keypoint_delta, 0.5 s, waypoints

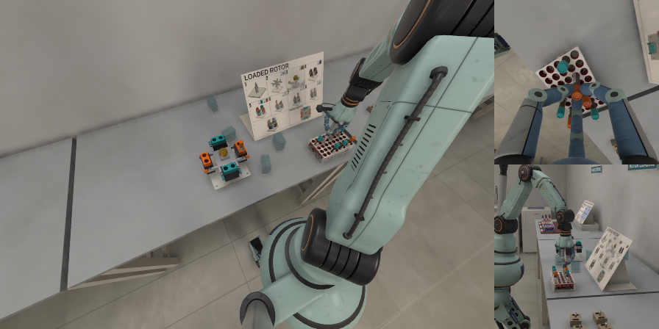R 358 544 478, 0 100 0, 57 0 82, 11, tips 0 -13 146, 12 7 146, -11 7 146. Base. Camera 665, 0 87 50, 100 0 0

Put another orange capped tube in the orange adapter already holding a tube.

R417420477526498555512490537t500512494i486492492m516490490 B500501500
